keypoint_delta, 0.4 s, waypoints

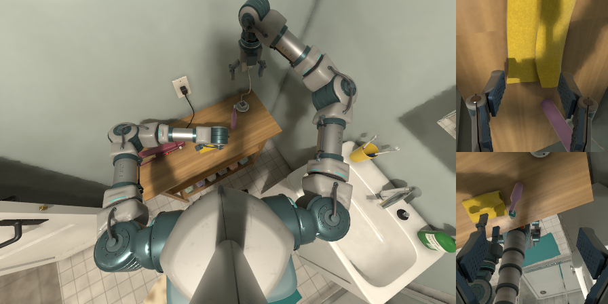R 71 512 510, 0 100 0, 99 0 14, 96. L -55 773 360, -10 93 36, -40 -37 84, 61. Base. Head -8 69. Camera 1667, 0 93 36, 100 0 0

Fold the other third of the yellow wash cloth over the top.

R500500500500500500500500500 L503460534539545465570485390
